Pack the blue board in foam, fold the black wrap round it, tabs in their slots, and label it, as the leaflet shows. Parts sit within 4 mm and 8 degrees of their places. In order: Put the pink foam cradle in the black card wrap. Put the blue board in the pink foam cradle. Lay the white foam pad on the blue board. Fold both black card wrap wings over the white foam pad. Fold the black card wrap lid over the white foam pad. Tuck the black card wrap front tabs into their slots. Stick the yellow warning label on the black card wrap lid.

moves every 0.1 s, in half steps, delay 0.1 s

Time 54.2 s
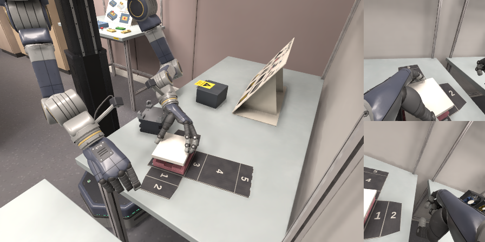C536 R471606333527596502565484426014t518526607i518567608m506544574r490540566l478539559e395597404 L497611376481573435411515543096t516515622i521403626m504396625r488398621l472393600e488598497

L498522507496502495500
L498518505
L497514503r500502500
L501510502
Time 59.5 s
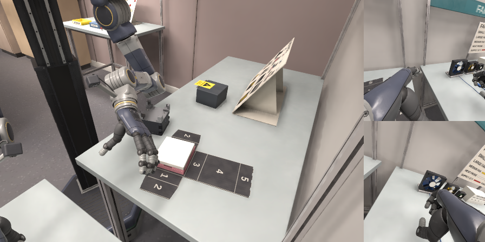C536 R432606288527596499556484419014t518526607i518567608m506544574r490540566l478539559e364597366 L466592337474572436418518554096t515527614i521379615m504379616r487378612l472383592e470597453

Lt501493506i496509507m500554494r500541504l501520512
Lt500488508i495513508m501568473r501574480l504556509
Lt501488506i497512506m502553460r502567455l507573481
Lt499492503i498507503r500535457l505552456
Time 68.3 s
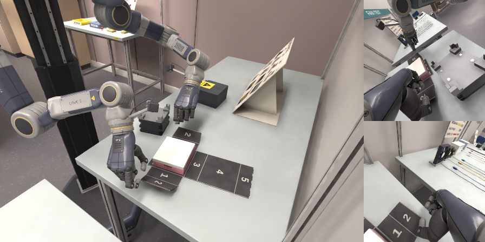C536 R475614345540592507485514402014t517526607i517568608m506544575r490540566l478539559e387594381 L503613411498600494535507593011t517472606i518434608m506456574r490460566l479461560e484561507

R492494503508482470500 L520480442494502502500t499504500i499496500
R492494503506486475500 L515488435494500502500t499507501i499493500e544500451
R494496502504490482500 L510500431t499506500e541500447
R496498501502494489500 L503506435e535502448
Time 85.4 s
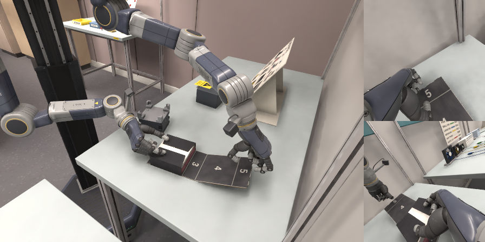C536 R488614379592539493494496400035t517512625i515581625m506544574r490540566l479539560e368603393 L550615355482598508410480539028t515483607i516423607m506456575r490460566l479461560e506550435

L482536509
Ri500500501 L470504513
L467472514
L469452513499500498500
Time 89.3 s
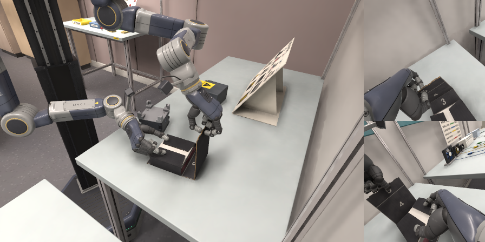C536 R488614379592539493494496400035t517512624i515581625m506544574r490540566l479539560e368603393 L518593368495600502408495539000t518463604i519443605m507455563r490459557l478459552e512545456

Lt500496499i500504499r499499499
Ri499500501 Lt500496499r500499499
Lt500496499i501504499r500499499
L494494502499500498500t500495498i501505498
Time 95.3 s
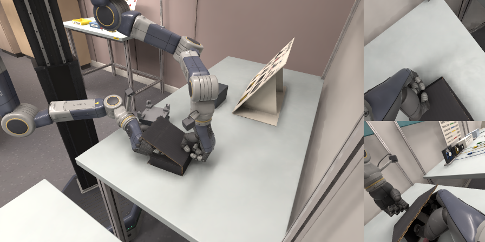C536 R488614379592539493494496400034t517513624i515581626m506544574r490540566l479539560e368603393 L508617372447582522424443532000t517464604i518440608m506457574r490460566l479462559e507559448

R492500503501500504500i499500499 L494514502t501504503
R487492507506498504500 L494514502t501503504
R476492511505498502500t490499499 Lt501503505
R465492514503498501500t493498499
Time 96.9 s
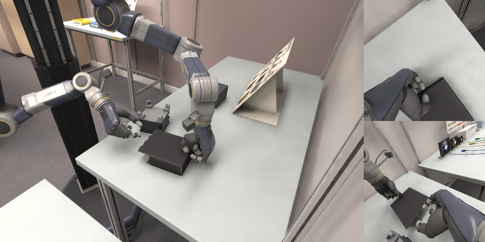C536 R465608391581558513505515401024t515520624i516574625m506543574r490540566l479539559e352604394 L508618372447582522424443532004t518467607i518440608m506457574r490460566l479462559e506559449

Lt501499501
L494510502
R506500500501498504500
R526502495503492516500 Lt501499501
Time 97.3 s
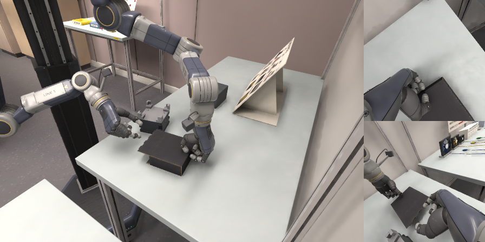C536 R466608392579559515506516402028t515517625i515576625m506543574r490540566l479539560e353604394 L508618373447582522424443532003t517467606i518440608m506457574r490460566l479462559e506559449

R538508493505488521500 Lt501498501
R532518495506490517500 L496510501
R518528498503494509500 Lt501498500
R506534498501496504500
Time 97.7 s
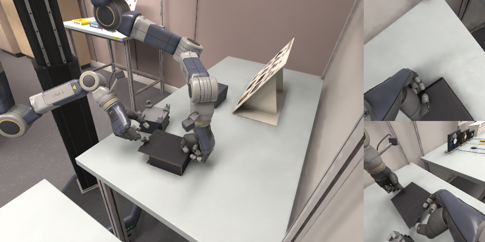C536 R472612391570568522511521403027t515517625i515576625m506543574r490540566l479539560e362604393 L508618372447582522424443532003t517467606i518440608m506457574r490460566l479462559e506559449

R499534498 Lt501497500
R500534500
R500526500i499501501 L498508501502500506500
R500514500i499502501 L498504501507502514500t502497500
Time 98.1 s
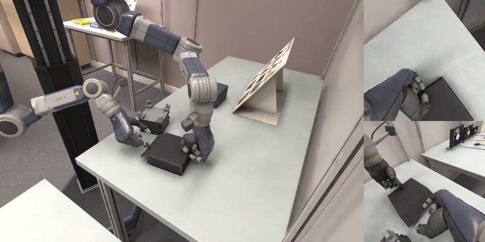C536 R473618391570568523512521403026t515517625i516574625m506543574r490540566l479539560e361604393 L508618373446581522425441532003t517466605i518440608m506457574r490460566l479462559e506559448

Ri498503501 L498498501510502522500t501499501i500501500
Ri498504501 L496496499509502520500t500497500i501504499m500500498r500500498l500499499
R500502500 L496496499505502515500i501504498m500500497r500500497l500500498
R506502498i499505500 Li501504498m500500497r500500497l500500497
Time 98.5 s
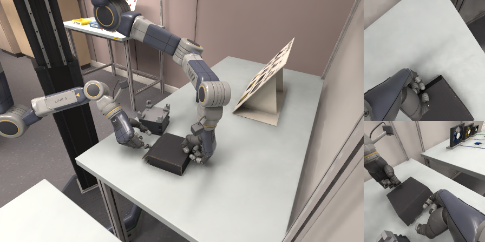C536 R473619390570568523512521403026t515517625i515574626m506543574r490540566l479539560e361604393 L507617373435571528435430528001t518465606i518440608m506456572r490460564l479461558e506559443

R511502494i499506500 L494496502t500498499m500500497r500500497l501500497
R514500493 Li500503499m500500497r500500497
R514498493i500506500 Lm500500497r500500497l500499498
R514496493 Li500503500m500500497r500499498
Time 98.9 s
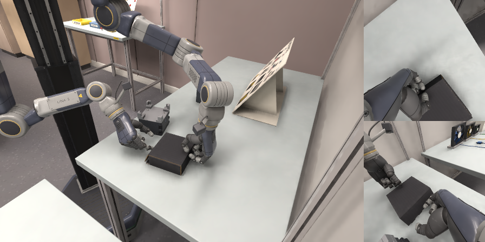C536 R476619389569568523511521403027t515517625i514575625m506543574r490540566l479539560e363603393 L507617373435571528435429528001t518464605i518441607m506456568r490460561l479461555e506559443

R513496493i501506500 Lt500499499i500502500l500499499
R513496493i501508501 Ll500499499
R513496493 L492502501499500498500r499499499
R509500495i501511501 L490506501497500492500
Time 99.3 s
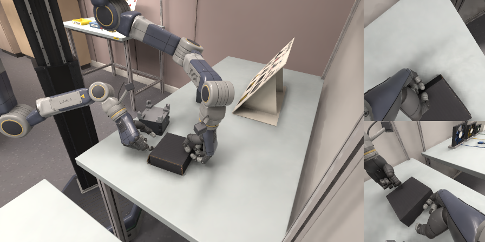C536 R478619388569569523511521403025t515517625i514572624m506543574r490540566l479539560e365603393 L508617372436572527434430528000t518464605i518440606m506456566r490459559l479459553e506558443

R505504496 L489510504495502485500t500499500i501504500
R506506498i502513502 L487510505494502483500
R506508498i502514502 L486508503495500485500
Ri501516502 L486510503494500489500
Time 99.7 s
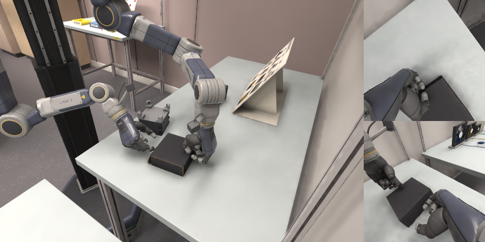C536 R478620388570568522511521403025t515517625i516571625m506543574r490540566l479539560e365603393 L509618372445580524426440531000t518463604i519439607m506456566r490459559l478459553e506559447

R506506500i501517501 L488510502496502495500
R504506501i500518501 L488510502499502498500t500500501
Ri500519501
R502506499i500519501 Ll500500501
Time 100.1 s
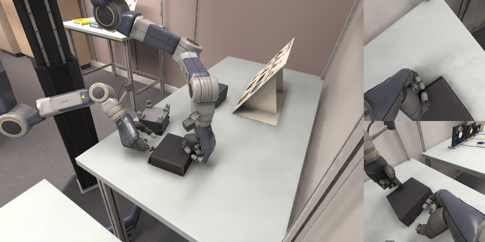C536 R478620388570568522511521403025t515517625i516572625m506543574r490540566l479539560e365603393 L509618372448582522424443532000t518463604i519439607m506456566r490459559l478459553e506560448

R500506500i500520501 Lm500500501
R500506500 Lr500500501
R499506498i499520500
hold
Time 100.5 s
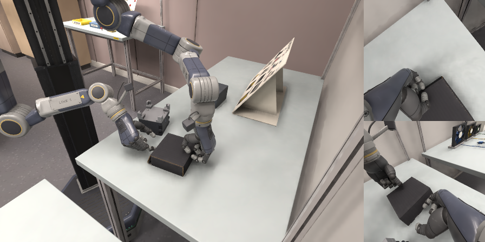C536 R477620389570568523512521403027t515517625i516575626m506543574r490540566l479539560e364603393 L509618372448582522424443532000t518463604i519440607m506456567r490459560l478459554e506560448

Ri498519500
Ri498518499
Ri498518499
L490508501
R501502496 L494506500
R499500496 L499504498e502494495
R497498497 L501502497
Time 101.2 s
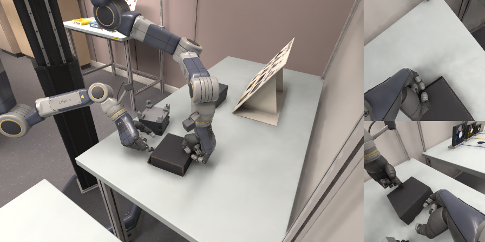C536 R477620389570568523512521403028t515517625i515578625m506543574r490540566l479539560e364603393 L509618372448582522424443532001t518464604i519440607m506456567r490459560l478459554e506560448

R497498497i500512500 L501502497m500500499r500500499
R501494497i500507500 Ll501500499
R503492497i500503500
R505492496i501500500 Lt499500501r500499499
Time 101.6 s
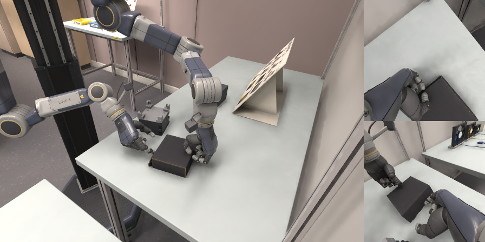C536 R477619389570568523511521403033t515517625i513588626m506543574r490540566l479539560e364603393 L510618371447582523425443532001t518464605i519441607m506456567r490459559l478459554e507558447

R509492495i502498500 Li500502499
R511494496i502496501 Lm500500501r500500501l500500501
R514494497i503496501 Lt500501501m500500502
R514496497i503497501 Lr500501502l500501502
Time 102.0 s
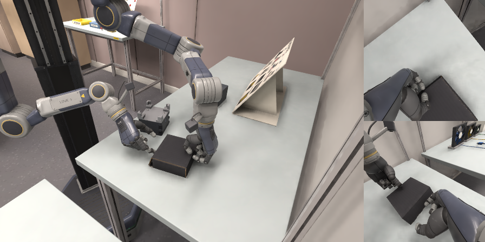C536 R478619388569568523511521403031t515517625i513583625m506543574r490540566l479539560e366603393 L510618371447582522425443532001t517464605i518440607m506456567r490458559l479459554e507558447

R513496495i503498500 L492502501t500500501i500504499
Lt500499500m500500499r500500499l501500499
Ri503502500 Lr500499498
Ri503504501 Li501505499m500499498
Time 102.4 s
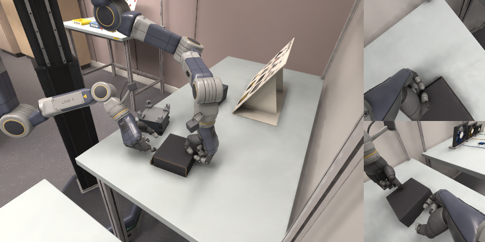C536 R480619387569569523510521403026t515517625i514574625m506543574r490540566l479539560e367603392 L511618371447582522425443532001t517464605i518440607m506456568r490459561l478460555e507558447

hold
R503496501i502507501 L490502501
R499498503 L492500501
R493498505i501509501 L494500500
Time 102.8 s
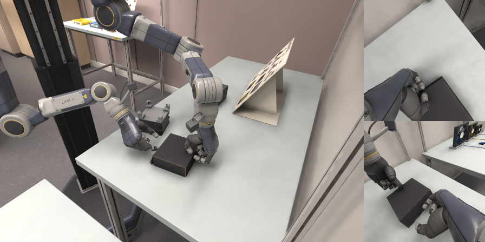C536 R480619387569568523511521403025t515518625i516572625m506543574r490540566l479539560e367603393 L511618371447582522425443532002t517464605i518440607m506455566r490458559l479460554e507558447

R491498503 L496498499
R489500504i500508500 L497496499
R489502504 L499494498t500498500
R491500505i499505500 L502494499r500500499l500500499
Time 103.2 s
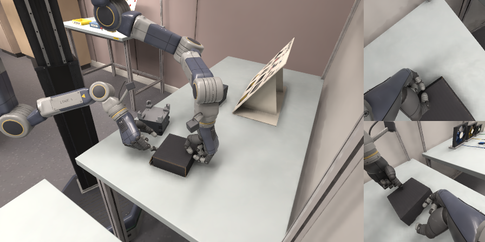C536 R478619388570568523511521403028t515518625i517577626m506543574r490540566l479539560e365603393 L511618371447582523425443532001t517464605i519442607m506455566r490458559l479460554e507558447

L502496499t500500501i500501500
Ri499502500 L502496499t500503501i499497501m500501507r500501506l500501505
Ri498500500 Li499496501
R498498501i498499500 L496500501t500502501i499497501
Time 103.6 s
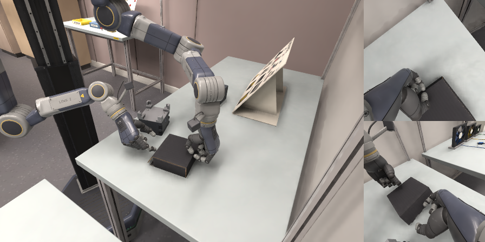C536 R477619389570568523511521403029t515517625i516581626m506543574r490540566l479539560e364603393 L512617371447582523425443533001t517465606i518442607m507457570r490459562l479460556e507558447

L496500501m500500502r500500502l500500502
Ri499499500 Lm500500502r500500502
Ri500498500 Li500501500
hold
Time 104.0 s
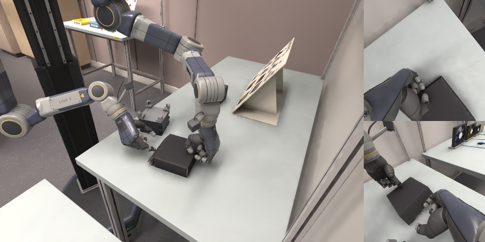C536 R477619389570568523511521403029t515517625i514579626m506543574r490540566l479539560e364603393 L511617371447582523425443533003t517466607i518439608m507457574r490459566l478461559e507558447

Ri501498500
hold
R498500501i500499500
R498502501 Li500502500
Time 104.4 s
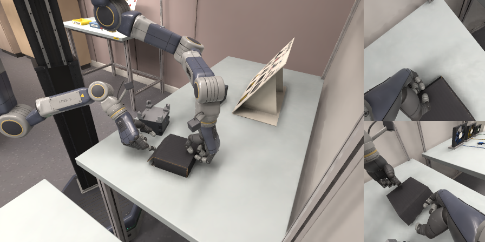C536 R477619389570568523511521403027t515517625i515577625m506543574r490540566l479539560e364603393 L512617371447582523425443533003t517466607i518440608m507457574r490459566l478461559e507558447

hold
hold
hold
L496502501500498500500i500501499
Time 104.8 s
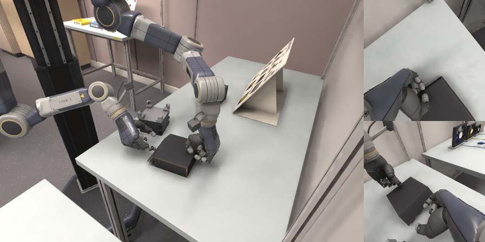C536 R477619389570568523511521403027t515517625i515576625m506543574r490540566l479539560e364603393 L512617371447582523425443533002t517466607i518440608m507457574r490459566l478461559e507558447

L498506501
Ri501501500 L500508500500498500500
L502504499
L504504499i500499500
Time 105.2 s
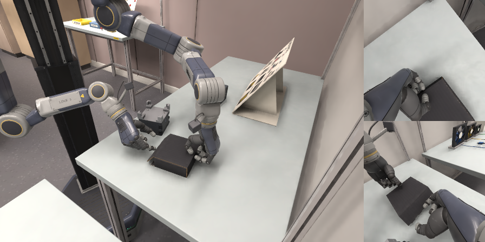C536 R477619389570568523511521403027t515517625i515576625m506543574r490540566l479539560e364603393 L512618371447582522425442532003t517467606i518441607m507457574r490459566l478461559e507558447

L506504498
R503502497 Lt501498500
R506502494500498500500i499501500
R508502493 Lt501497499
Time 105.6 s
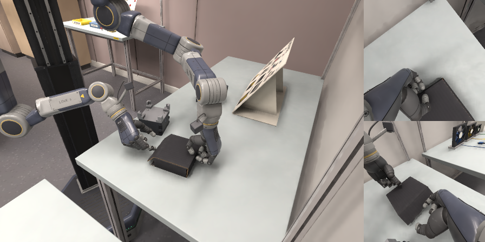C536 R478619389570568523512521403027t515517625i516575625m506543574r490540566l479539560e365603393 L513618371447582522425442532004t517467607i518440608m507457574r490459566l478461559e506558446

R508502493500498500500
R508498493500498500500
R507496495 Lt501496499
R507494495i500503500
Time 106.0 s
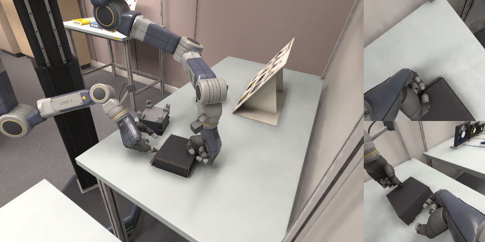C536 R480619387569568524513521403027t515517625i515575625m506543574r490540566l479539560e366603392 L513618371447582522425442532003t517467606i518440608m507457574r490459566l478461559e506558446

R507494495
R507496495 Lt500497500
R508498497
R506498498
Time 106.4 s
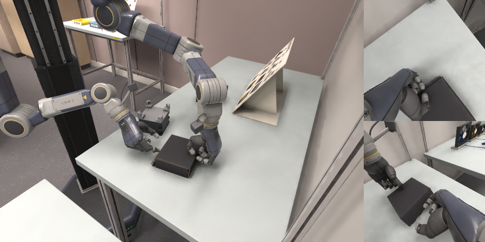C536 R481619386569568524513521403027t515517625i515575625m506543574r490540566l479539560e368603392 L513618371447582522425443532002t518465605i518440608m507457575r490459566l478461559e507558446

Ri501504501 Lt500498501i500501501
hold
Li500502500
Lt500498501
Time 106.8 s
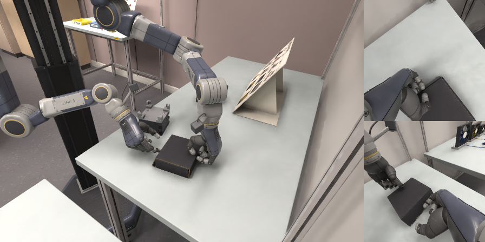C536 R482619386569568524513521403027t515517625i515576625m506543574r490540566l479539560e368603392 L513618370447582522424443532002t518465606i518440608m507457575r490459566l478461559e507558446

hold
R501498497 L496504501502498499500
R502496495499498498500i501504500 L496502501
R506496494 L496500501500498500500
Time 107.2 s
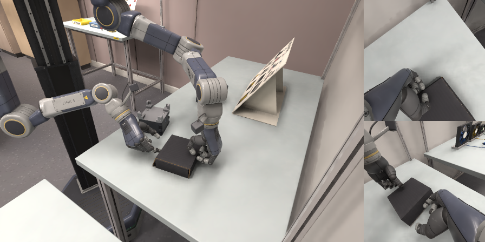C536 R482619386569568524513521403027t515517625i515576625m506543574r490540566l479539560e368603392 L513618370447582522424443531002t517465606i518439608m507457575r490459566l478461559e507558445

R506496494499498498500 L494498502
R507496495 L494496502t500500501i500503499
R508498497 Lt501500501
R506500498 L492502503t501501500i501504498
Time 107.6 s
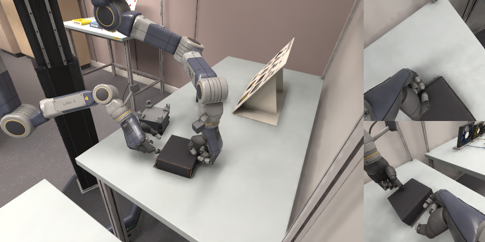C536 R483618385569568525514521403027t515517625i515576625m506543574r490540566l479539560e369602392 L514617370447582521424443530001t517464607i518438609m507457575r490459566l478461559e507558446

R502502499 L492506503i501505498
R500504500 L492508503t501501500
R500506500 L492512501
R500508500i500504501 L492512501t500501500
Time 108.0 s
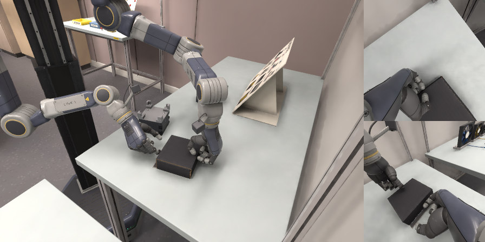C536 R484619385569568525514521403027t515517625i515576625m506543574r490540566l479539560e369602392 L514618370447582521424443530002t518466606i518440608m507457575r490459566l478461559e507558446

R500510500 Lt500500501i500504499
R498508501 Lt500499501
hold
R496502501 Lt500498500
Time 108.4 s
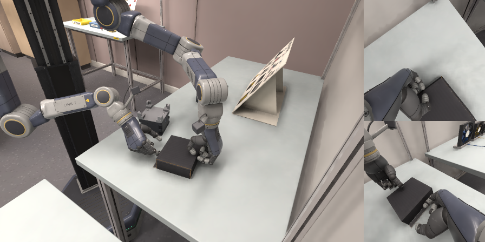C536 R483621385569568525514521403027t515517625i515577626m506543574r490540566l479539560e369602392 L514618370447582521424443530003t518467606i518441608m507457575r490459566l478461559e506558446

R494500502
R494500502
R494500502i500501500
R494500502i500498500
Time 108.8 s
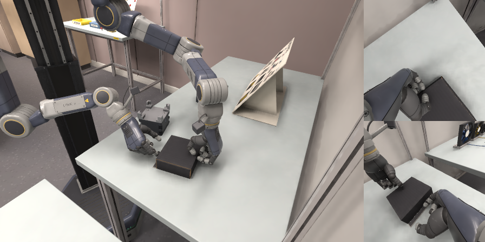C536 R483621385569568525514521403029t515517625i515580626m506543574r490540566l479539560e368603392 L514618370447582521424443530003t518467606i518441608m507457575r490459566l478461559e506558446

Ri500497500 Lt499497499
hold
hold
Lt499496499i500503499
R491494499500498500500 L494502502500500500500
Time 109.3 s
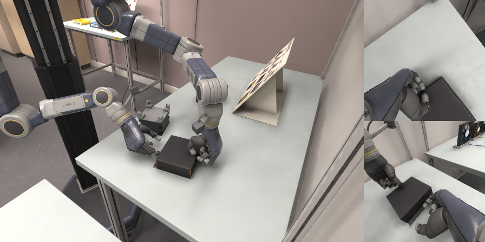C536 R482621386569568525514521403028t515517625i515577626m506543574r490540566l479539560e367603392 L514618370447582521424443530003t518467605i518441608m507457575r490459566l478461559e506558446

R482484498500496500500 L498490501500496500500
R473472501500496500500 L504476499t500496499
R464460506501500497500 L506464498499496496500t501500500i500499500
R461454509501502496500 L506454500497498491500t501502502
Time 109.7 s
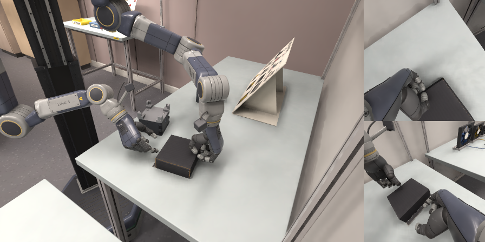C536 R477615386569567526516521404028t515517625i515577626m506543574r490540566l479539560e364603393 L514614370447583519422444528000t517463605i519443607m507457575r490459566l478461559e507557446

R463456509501504496500 L508446499495500485500e512472509
R470464506 L508448497495500485500t500502501i500499501e511472507
R480478505499502498500 L504464499497500491500e507480502
R491488503 L502480499499500496500
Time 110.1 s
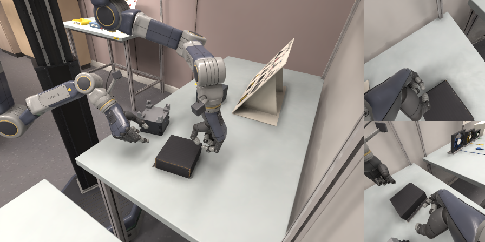C536 R472608387571566525515521403028t515517625i515577626m506543574r490540566l479539560e361604393 L516605369455588516418452530001t518465606i519441608m507457575r490459566l478461559e509552448

R496494501 L499492498499500498500
hold
hold
L496498501
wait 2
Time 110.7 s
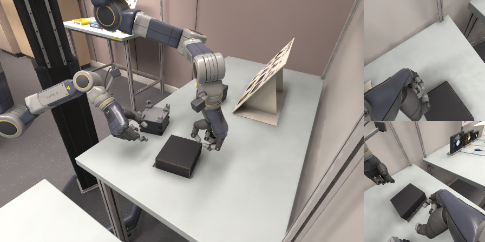C536 R471607387571566525515520403028t515517625i515577626m506543574r490540566l479539560e360604393 L517603369456588516417453530002t518466606i519441608m507457575r490459566l478461559e509551448

hold
L496498501
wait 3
Le494516496
Le486538490
Le478554486
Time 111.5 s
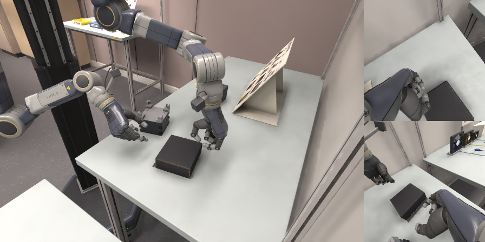C536 R471607387571566525515520403028t515517625i515577626m506543574r490540566l479539560e360604393 L517603369456588516417453530002t518466606i519441608m507457575r490459566l478461559e509552448

Le473556482
Le469554479
Le469550477
Le468546475
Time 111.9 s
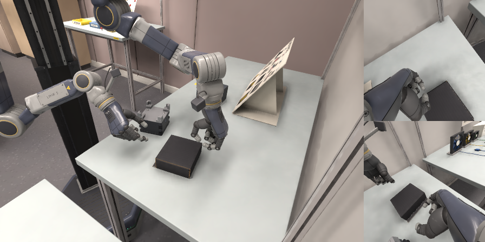C536 R471607387571566524515520403028t515517625i515577626m506543574r490540566l479539560e360604393 L517603369455588516417453530002t518466606i519441608m507457575r490459566l478461559e502567444

Le465542474
Le465538472
Le464534470
hold
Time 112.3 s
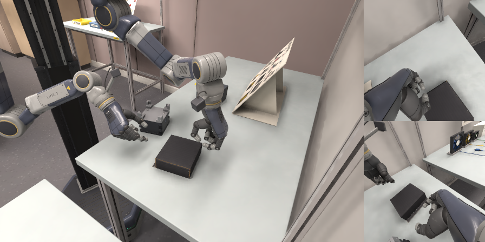C536 R471607387571566525515520403028t515517625i515577626m506543574r490540566l479539560e361604393 L517603369455588516417453530002t518466606i519441608m507457575r490459566l478461559e496574439

L496500501
hold
hold
hold
R495478493
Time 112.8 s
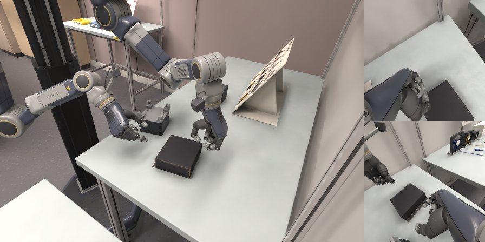C536 R471607387571566525515520403028t515517625i515577626m506543574r490540566l479539560e360604393 L517603369456588516417453530002t518466606i519441608m507457575r490459566l478461559e493576437

R493454486
R491434474
R488422466 L498498501
R488414460
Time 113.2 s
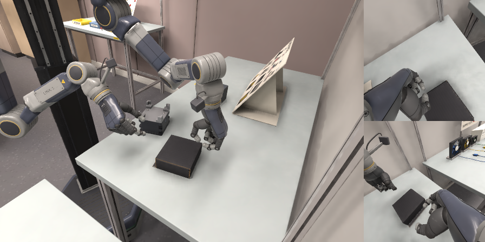C536 R470594382572565524514520403028t515517625i515577626m506543574r490540566l479539560e366603392 L517603369456588516417453530002t518466606i519441608m507457575r490459566l478461559e493576437

R487414456
R485416452
R485418452
R487426456
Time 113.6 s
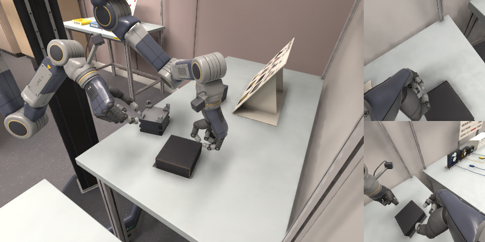C536 R467576372571566525514520403028t515517625i515577626m506543574r490540566l479539560e379599388 L517603369456588516417453530002t518466606i519441608m507457575r490459566l478461559e493576437

R489434462
R490452472
R492472484
R495488493
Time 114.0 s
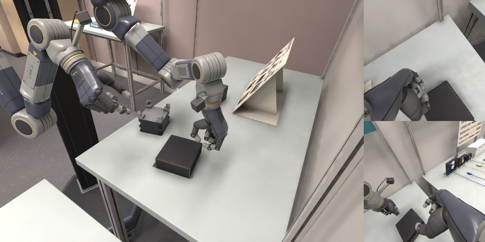C536 R466565365571566525514521403028t515517625i515577626m506543574r490540566l479539560e387595383 L517603369456588516417453530002t518466606i519441608m507457575r490459566l478461559e493576437

hold
R498498501
hold
B500500501
B496496508
B490490523
